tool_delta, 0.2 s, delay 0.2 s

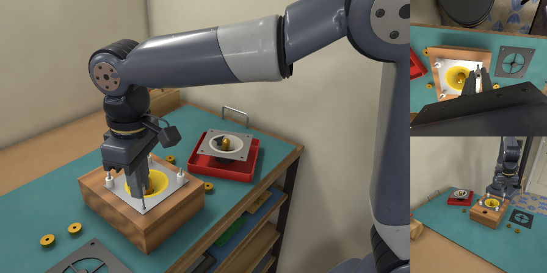R -117 370 418, 1 100 -1, -31 0 -95, 15. Camera 511, 0 53 85, 100 0 0

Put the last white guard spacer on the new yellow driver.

R500499509500500500485
